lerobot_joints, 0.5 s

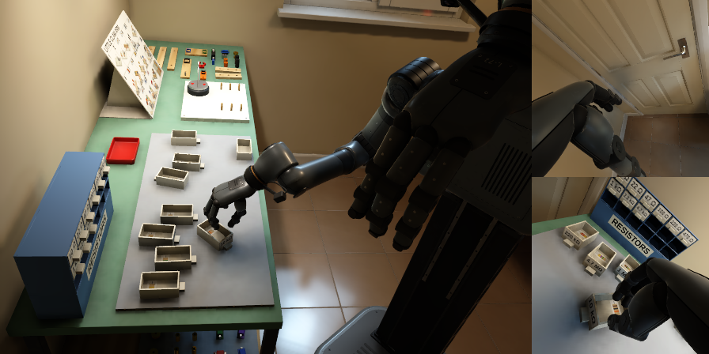R joints -21 23 1 123 -3 -67 40, 441 -414 69, 9 -5 -99, 85 -51 10, 20, tips 17 28 123, 25 65 125, 6 65 124, -13 40 67. L joints 106 52 -58 91 80 -98 61, 603 60 581, 0 0 -100, -100 0 0, 96, tips 17 13 122, 29 -106 123, 6 -107 125, -18 -107 121. Torso joints 702. Camera 923 182 812, -57 -55 -61, -75 65 11
{"right_j1.pos": -21.1, "right_j2.pos": 22.6, "right_j3.pos": 1.0, "right_j4.pos": 123.4, "right_j5.pos": -3.1, "right_j6.pos": -66.8, "right_j7.pos": 39.6, "right_grip.pos": 21, "right_thumb_x.pos": 16.7, "right_thumb_y.pos": 28.0, "right_thumb_z.pos": 123.0, "right_index_x.pos": 25.2, "right_index_y.pos": 65.2, "right_index_z.pos": 124.7, "right_middle_x.pos": 5.6, "right_middle_y.pos": 64.7, "right_middle_z.pos": 124.2, "right_ring_x.pos": -13.1, "right_ring_y.pos": 40.5, "right_ring_z.pos": 66.7, "left_j1.pos": 106.3, "left_j2.pos": 51.7, "left_j3.pos": -58.1, "left_j4.pos": 90.6, "left_j5.pos": 80.5, "left_j6.pos": -97.9, "left_j7.pos": 60.6, "left_grip.pos": 100, "left_thumb_x.pos": 16.9, "left_thumb_y.pos": 12.7, "left_thumb_z.pos": 122.0, "left_index_x.pos": 29.1, "left_index_y.pos": -106.0, "left_index_z.pos": 123.5, "left_middle_x.pos": 5.6, "left_middle_y.pos": -106.9, "left_middle_z.pos": 124.6, "left_ring_x.pos": -18.0, "left_ring_y.pos": -107.0, "left_ring_z.pos": 121.0, "t1.pos": 701.6}

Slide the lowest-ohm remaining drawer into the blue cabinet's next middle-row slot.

{"right_j1.pos": -14.3, "right_j2.pos": 12.9, "right_j3.pos": -2.7, "right_j4.pos": 118.2, "right_j5.pos": -22.6, "right_j6.pos": -78.9, "right_j7.pos": 55.8, "right_grip.pos": 21, "right_thumb_x.pos": 16.8, "right_thumb_y.pos": 28.1, "right_thumb_z.pos": 123.0, "right_index_x.pos": 25.5, "right_index_y.pos": 65.1, "right_index_z.pos": 124.8, "right_middle_x.pos": 5.6, "right_middle_y.pos": 64.3, "right_middle_z.pos": 124.1, "right_ring_x.pos": -13.2, "right_ring_y.pos": 40.6, "right_ring_z.pos": 66.5, "left_j1.pos": 106.2, "left_j2.pos": 51.7, "left_j3.pos": -58.1, "left_j4.pos": 90.6, "left_j5.pos": 80.5, "left_j6.pos": -97.9, "left_j7.pos": 60.6, "left_grip.pos": 100, "left_thumb_x.pos": 16.9, "left_thumb_y.pos": 12.7, "left_thumb_z.pos": 122.0, "left_index_x.pos": 29.1, "left_index_y.pos": -106.0, "left_index_z.pos": 123.5, "left_middle_x.pos": 5.6, "left_middle_y.pos": -106.9, "left_middle_z.pos": 124.6, "left_ring_x.pos": -18.0, "left_ring_y.pos": -107.0, "left_ring_z.pos": 121.0, "t1.pos": 701.6}
